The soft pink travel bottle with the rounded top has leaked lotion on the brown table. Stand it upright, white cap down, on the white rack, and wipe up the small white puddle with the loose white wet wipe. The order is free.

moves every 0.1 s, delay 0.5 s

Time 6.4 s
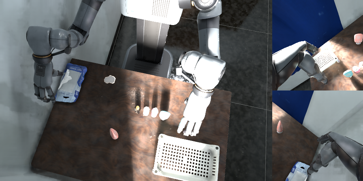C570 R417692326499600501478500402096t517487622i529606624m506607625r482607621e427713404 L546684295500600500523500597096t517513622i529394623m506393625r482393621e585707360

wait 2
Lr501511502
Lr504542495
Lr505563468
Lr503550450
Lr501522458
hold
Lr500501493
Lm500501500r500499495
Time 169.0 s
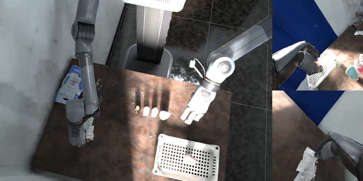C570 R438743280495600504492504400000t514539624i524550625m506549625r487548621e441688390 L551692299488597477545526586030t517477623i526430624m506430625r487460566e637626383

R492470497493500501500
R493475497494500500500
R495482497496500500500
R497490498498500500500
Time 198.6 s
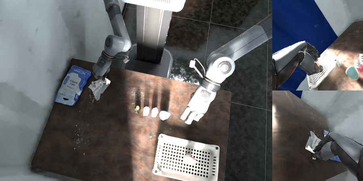C570 R455748361491600497432492427000t514538624i524550625m506547625r487548621e461704469 L551692299488597477545526586030t517477623i526430624m506430625r487460566e637626383

R514500509500511499500e499502495
R508501505500506499500e499502497
Re500501498
R500500500
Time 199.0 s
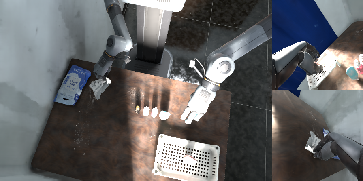C570 R458748362491600497428492431000t514538624i524550625m506547625r487548621e461704469 L551692299488597477545526586030t517477623i526430624m506430625r487460566e637626383

hold
hold
hold
hold
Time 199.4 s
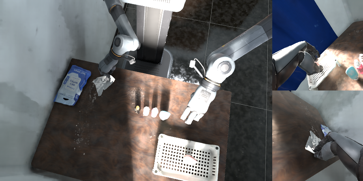C570 R462749366492600498419493442000t514538624i524550625m506547625r487548621e461705467 L551692299488597477545526586030t517477623i526430624m506430625r487460566e637626383

hold
hold
hold
hold
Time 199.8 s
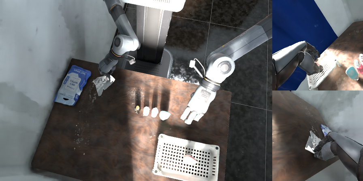C570 R462748365492600499419493442000t514538624i524550625m506547625r487548621e461705467 L551692299488597477545526586030t517477623i526430624m506430625r487460566e637626383

hold
hold
R501499495501499499500t503508498e496502493
R502497489502497497500e491504486
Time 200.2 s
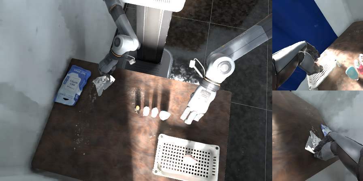C570 R462748365493600499419493442000t514538624i524550625m506547625r487548621e461705467 L551692299488597477545526586030t517477623i526430624m506430625r487460566e637626383

R502497486503496497500e488505483
R502497485503496497500e491505483
R502499485503494497500
R500501485502493497500
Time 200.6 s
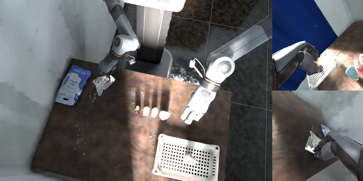C570 R462748365493600499419494441000t514538624i524550625m506547625r487548621e461705467 L551692299488597477545526586030t517477623i526430624m506430625r487460566e637626383

R499502486501494498500t503507498
R498503486501494498500
R497503485501494498500i500497499m500498499
R496503485501495498500
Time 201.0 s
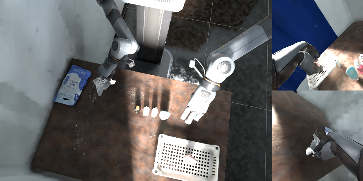C570 R463748358498600503424500435000t514538624i524550625m506547625r487548621e457707458 L551692299488597477545526586030t517477623i526430624m506430625r487460566e637626383

R495502486501497499500
R494501487
R493500487
R493501487
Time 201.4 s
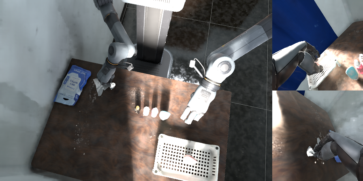C570 R463749353500600505430504429000t514538624i524550625m506548625r487548621e455708455 L551692300488597477545526586030t517477623i526430624m506430625r487460566e637626383

R493500487
R492500487
R492500487
R493500488e494499489
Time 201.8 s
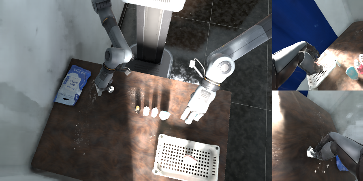C570 R460749346501600507432506427000t514538624i524550625m506548625r487548621e454709448 L551692299488597477545526586030t517477623i526430624m506430625r487460566e637626383

R495500491
hold
R503500505
R507500512
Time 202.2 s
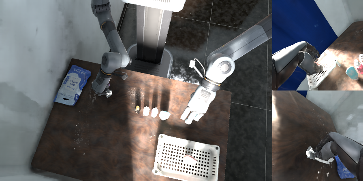C570 R457749341501600507432506427000t514538624i524550625m506548625r487548621e453709444 L551692299488597477545526586030t517477623i526430624m506430625r487460566e637626383

R509499515
R509499516
R508499515
R507499515
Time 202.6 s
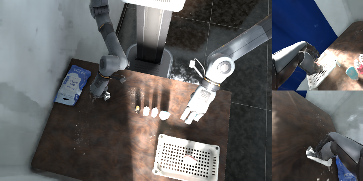C570 R456749339501600507432506427000t514538624i524550625m506548625r487548621e452709441 L551692299488597477545526586030t517477623i526430624m506430625r487460566e637626383

R506498516
R505498516
R504497516
R503497517e505498516
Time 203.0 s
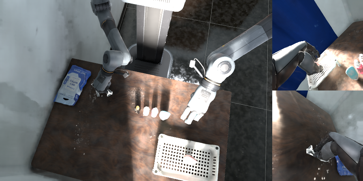C570 R460749345501600506432505427000t514538624i524550625m506548625r487548621e453709446 L551692300488597477545526586030t517477623i526430624m506430625r487460566e637626383

R502498517500501501500e506497517
R501498516499502501500
R500500516497504503500
R500502516496507505500
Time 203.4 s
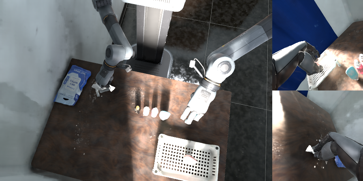C570 R462748351501600506432505427000t514538624i524550625m506548625r487548621e454708452 L551692299488597477545526586030t517477623i526430624m506430625r487460566e637626383

R500503515496508505500
R500503513496507505500
R500503508497504503500
hold
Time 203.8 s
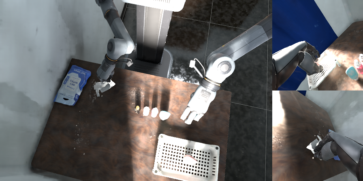C570 R463747359500600505431503428000t514538624i524550625m506548625r487548621e456707460 L551692299488597477545526586030t517477623i526430624m506430625r487460566e637626383

hold
hold
hold
hold
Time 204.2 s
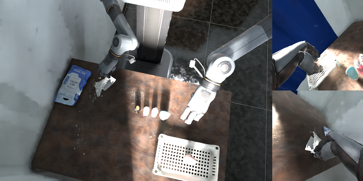C570 R463748365493600499424493436000t514538624i524550625m506548625r487548621e458705466 L551692299488597477545526586030t517477623i526430624m506430625r487460566e637626383

hold
R494498498501495499500
R489496495502489498500
R486496493503486498500
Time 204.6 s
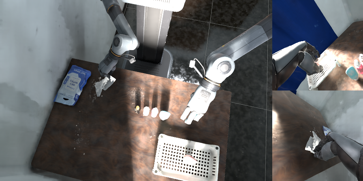C570 R462749365493600498423493436000t514538624i524550625m506548625r487548621e458704467 L551692299488597477545526586030t517477623i526430624m506430625r487460566e637626383

R485497492503485498500
R486498491503485497500
R488498489502487497500
R489500488502489498500
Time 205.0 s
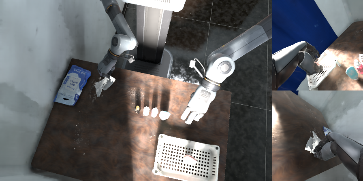C570 R461748364494600499427495432000t514538624i524550625m506548625r487548621e456704467 L551692299488597477545526586030t517477623i526430624m506430625r487460566e637626383

R491502487502490499500
R492503486502491499500
R492503486502491499500
R492503486502492499500
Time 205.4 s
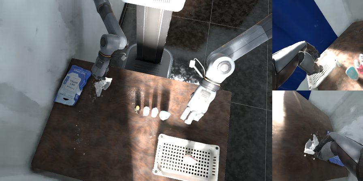C570 R455747360497600503444501417000t514538624i524550625m506548625r487548621e447703466 L551692299488597477545526586030t517477623i526430624m506430625r487460566e637626383

R493502486502493499500e486499485
R494502485e489500484
R494501484500499500500
R495500484
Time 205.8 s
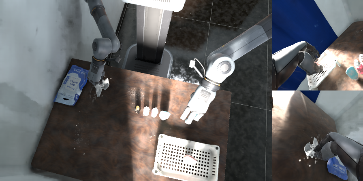C570 R451748354499600506457505410000t514538624i524550625m506548625r487548621e441703462 L551692299488597477545526586030t517477623i526430624m506430625r487460566e637626383

R495501484
R495500484
R496500484
R496501484
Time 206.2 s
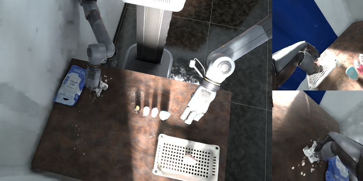C570 R448749348499600508464507407000t514538624i524550625m506548625r487548621e435702455 L551692300488597477545526586030t517477623i526430624m506430625r487460566e637626383

R496500484
R496500485
R496500487
R498499492
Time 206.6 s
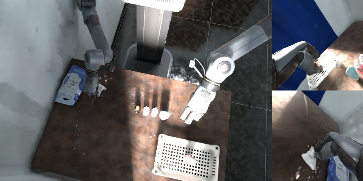C570 R446749341499600508465507407000t514538624i524550625m506548625r487548621e435703448 L551692299488597477545526586030t517477623i526430624m506430625r487460566e637626383

hold
hold
hold
hold
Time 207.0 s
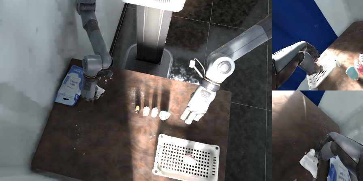C570 R445749334499600508464507407000t514538624i524550625m506548625r487548621e435704441 L551692299488597477545526586030t517477623i526430624m506430625r487460566e637626383

hold
hold
hold
Rt503503499i500501500m500503500r500504501
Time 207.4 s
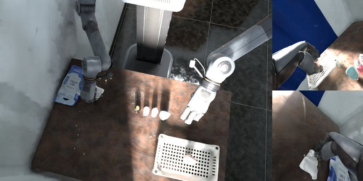C570 R444749333499600508464507407000t514538624i524550625m506548625r487548621e435704440 L551692299488597477545526586030t517477623i526430624m506430625r487460566e637626383

Rt502493500i501513502m500514501r499514501
Rt502484499i502519501m500522500r498523500
Rt502483500i502522501m500516500r498519500
Rt501489500m500512500
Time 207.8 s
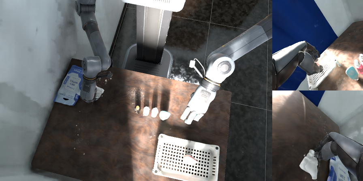C570 R444749333499600508464507407000t514538624i524550625m506548625r487548621e435704440 L551692299488597477545526586030t517477623i526430624m506430625r487460566e637626383

Ri501508498m500506500r500505500
hold
Ri500501499
hold
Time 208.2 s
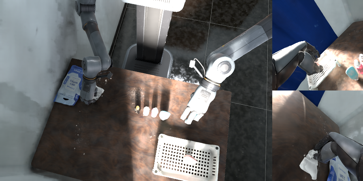C570 R444749333499600508464507407019t516528624i525562627m506565625r486566621e435704440 L551692299488597477545526586030t517477623i526430624m506430625r487460566e637626383

hold
R500492500
R500481500
R498469501500499500500
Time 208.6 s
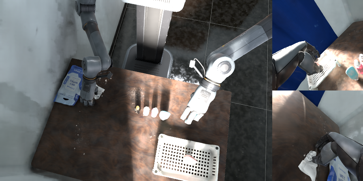C570 R444749333499600508464507407035t517521624i526573624m506573625r485573621e435704440 L551692299488597477545526586030t517477623i526430624m506430625r487460566e637626383

R496460501499499500500
R491454502497499501500
R487451504496499503500e486493501
R485450505495498503500
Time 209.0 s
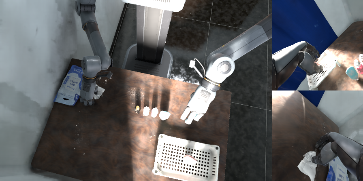C570 R444747333499600508464507407036t517521624i526573625m506573625r485573621e435704440 L551692299488597477545526586030t517477623i526430624m506430625r487460566e637626383

R499499500500500500500
hold
hold
hold
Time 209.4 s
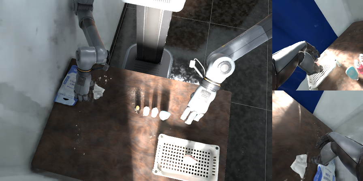C570 R442730333498600505466504406036t517521624i526573625m506573625r485573621e432703439 L551692299488597477545526586030t517477623i526430624m506430625r487460566e637626383

hold
R502494498499501500500
R505486497498503501500
R508480496497504502500
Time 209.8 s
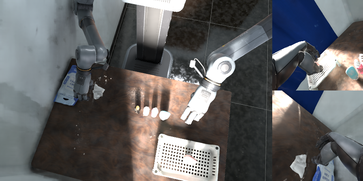C570 R442730333498600505466504406036t517521624i526573625m506573625r485573621e432703439 L551692300488597477545526586030t517477623i526430624m506430625r487460566e637626383

R511477494496504502500
R512475494496504502500
R511476495497504502500
R509479495497504502500
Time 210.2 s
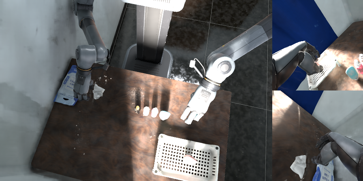C570 R443728333498600504465503407036t517521624i526573625m506573625r485573621e432703438 L551692299488597477545526586030t517477623i526430624m506430625r487460566e637626383

R506484496498503502500
R504492498499501501500
hold
hold
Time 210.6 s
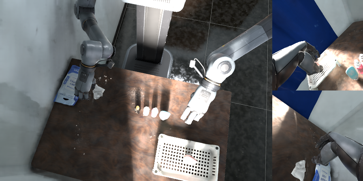C570 R448716330494600498458496409036t517521624i526573625m506573625r485573621e435704432 L551692299488597477545526586030t517477623i526430624m506430625r487460566e637626383

hold
hold
hold
hold
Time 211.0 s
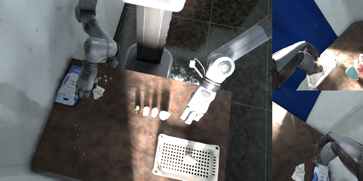C570 R450712328492600496456493411036t517521624i526573625m506573625r485573621e436704429 L551692299488597477545526586030t517477623i526430624m506430625r487460566e637626383

hold
hold
hold
R500499500
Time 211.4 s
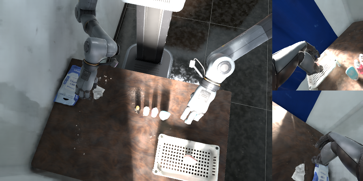C570 R450712328493600496456493411036t517521624i526573625m506573625r485573621e436704429 L551692299488597477545526586030t517477623i526430624m506430625r487460566e637626383

hold
hold
hold
hold
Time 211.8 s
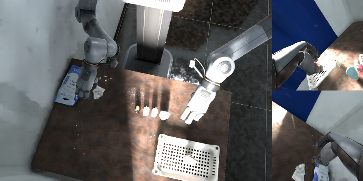C570 R450712329493600496456493411036t517521624i526573625m506573625r485573621e436704429 L551692299488597477545526586030t517477623i526430624m506430625r487460566e637626383

hold
hold
hold
hold
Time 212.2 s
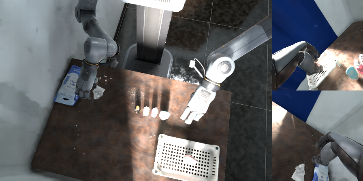C570 R450712329493600496456493411036t517521624i526573625m506573625r485573621e436704429 L551692299488597477545526586030t517477623i526430624m506430625r487460566e637626383

hold
